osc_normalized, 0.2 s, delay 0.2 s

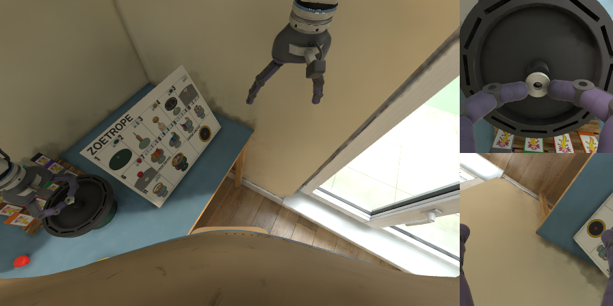R 392 -118 1103, 0 0 -100, 0 100 0, 126, tips 0 -74 146, 0 74 147. L 232 464 869, -4 -12 -99, -95 31 0, 16, tips 0 18 130, 0 -15 131. Base. Camera 85 3 1389, 50 0 -86, 0 -100 0

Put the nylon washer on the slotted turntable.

[0.000, 0.000, 0.000, 0.000, 0.000, 0.000, -1.00, 0.000, 0.000, 0.000, 0.000, 0.000, 0.000, -0.002, -0.001, -0.030, 0.000, 0.000, 0.000, 0.97, 0.000, 0.000, 0.000, 0.000, 0.000, 0.000, 0.000, 0.000, 0.000]
